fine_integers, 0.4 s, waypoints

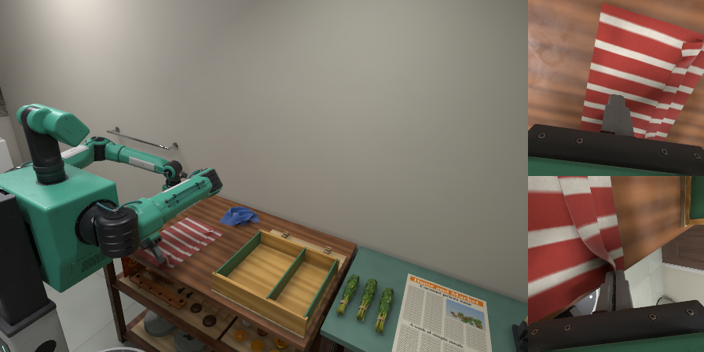R 348 -78 34, -4 -65 -76, -5 -76 65, 2. L 572 51 133, 0 0 -100, -1 -100 0, 0. Base. Camera -352 -928 912, 80 43 -41, 50 -87 5
34753,-7816,3358,24315,-779,-278,185,57163,5110,13274,31394,-126,54,0,0,0,0

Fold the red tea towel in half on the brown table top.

34615,-8446,3575,26704,-856,-199,6,57159,5063,13279,31387,-126,57,0,2,4,2
